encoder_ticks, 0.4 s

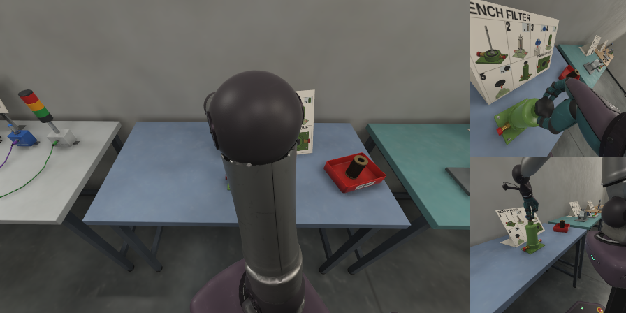R joints -7 17 -20 104 -37 56 97, 475 -178 222, 1 1 -100, 3 -100 -1, 41, tips 15 18 124, 25 75 125, 6 74 125, -10 43 56, -22 41 51. Torso joints 716. Base. Camera 12 117 742, 60 -32 -73, -47 -88 0
1968,2241,1824,3236,1629,2683,3152,41,15,18,124,25,75,125,6,74,125,-10,43,56,-22,41,51,716,0,0,2048

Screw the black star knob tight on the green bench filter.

1984,2439,1756,2970,1880,3078,3519,26,20,56,111,22,56,120,5,55,118,-10,43,56,-22,41,50,716,0,0,2048
